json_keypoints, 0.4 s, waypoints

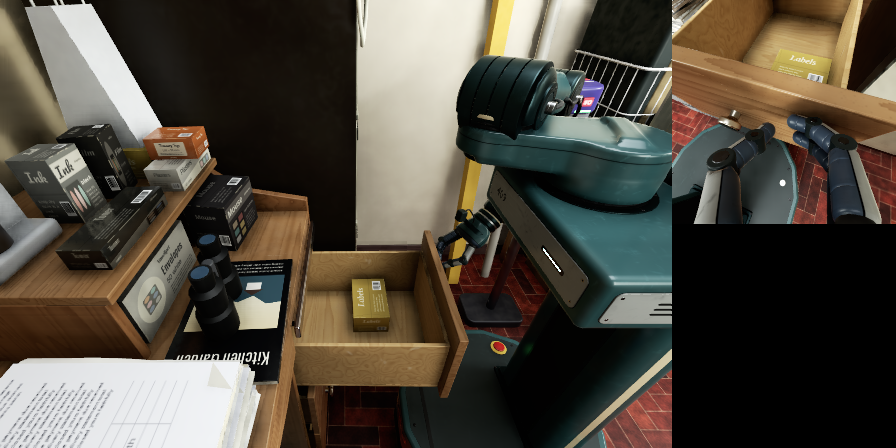R 170 -179 165, 71 28 -64, 37 -93 0, 13, tips 0 -16 122, 10 10 121, -10 15 123. Camera 401 395 709, 4 -80 -60, -100 -3 -3
{"arm": {"points": [84.7, -212.4, 242.3, 163.9, -163.0, 165.1, 176.1, -194.0, 165.0], "thumb": [0.0, -15.5, 122.4], "index": [9.7, 9.6, 121.1], "middle": [-9.7, 14.6, 123.0]}}

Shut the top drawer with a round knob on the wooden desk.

{"arm": {"points": [187.5, -210.1, 241.9, 266.8, -159.5, 165.0, 280.5, -194.8, 165.2], "index": [9.7, 18.9, 124.6], "middle": [-9.7, 14.3, 123.0]}}
